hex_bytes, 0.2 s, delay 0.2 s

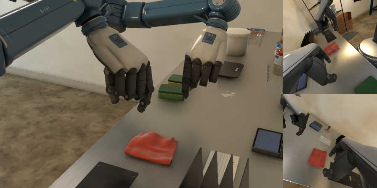R -37 383 734, -2 100 1, 84 2 -54, 38, tips 21 26 176, 21 107 178, 9 62 105, -14 57 94, -31 55 84. L 150 428 911, -15 99 5, 41 2 91, 34, tips 21 -28 177, 21 -105 179, 9 -62 106, -14 -57 94, -30 -55 85. Camera 530, 0 44 90, 100 1 0

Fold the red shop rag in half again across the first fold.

8618348268007FF7F4C428018318008087CE802800800800800800800800800800800800800800800800BFC800800800800800800800800800800800800800800800
